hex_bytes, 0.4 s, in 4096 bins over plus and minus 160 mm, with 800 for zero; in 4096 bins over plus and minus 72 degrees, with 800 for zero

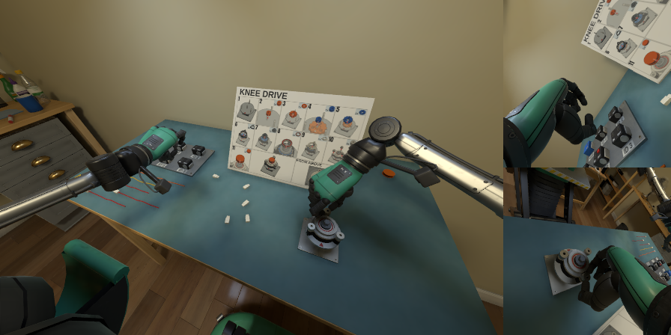R 170 384 239, 0 100 -1, -92 0 -40, 6, tips 17 32 107, 18 61 108, 7 43 74, -10 40 65, -21 39 59. L -253 312 448, -8 70 71, -52 58 -63, 9, tips 18 -30 107, 18 -64 108, 6 -44 74, -10 -40 66, -22 -39 59. Base. Head 22 36. Camera 452, -3 68 74, 100 5 0

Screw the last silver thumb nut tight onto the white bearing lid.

8077E9800802809D31FFF80D8817C381E7817C08017FC7C68018007D68088017D5800800800800800800E8C800800800800800800800800800800800800800800800800800800800800
